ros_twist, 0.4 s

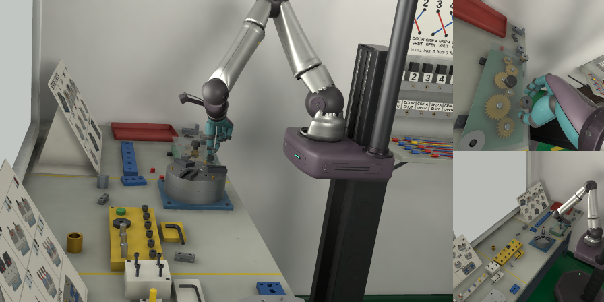R 362 -122 71, 0 0 -100, -44 -90 0, 42, tips 15 18 124, 24 75 126, 6 75 125, -10 40 66, -21 39 60. Base. Camera 806 1627 631, -26 -92 -30, -97 23 11

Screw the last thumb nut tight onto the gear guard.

twist: {linear: {x: 0.000, y: -0.002, z: 0.001}, angular: {x: 0.01, y: 0.01, z: 1.80}}
gripper: {position: 0.042}
thumb: {thumb_x: 0.000, thumb_y: 0.000, thumb_z: 0.000}
index: {index_x: 0.000, index_y: 0.000, index_z: 0.000}
middle: {middle_x: 0.000, middle_y: 0.000, middle_z: 0.000}
ring: {ring_x: 0.000, ring_y: 0.000, ring_z: 0.000}
little: {little_x: 0.000, little_y: 0.000, little_z: 0.000}
cmd_vel: {linear: {x: 0.000, y: 0.000}, angular: {z: 0.000}}
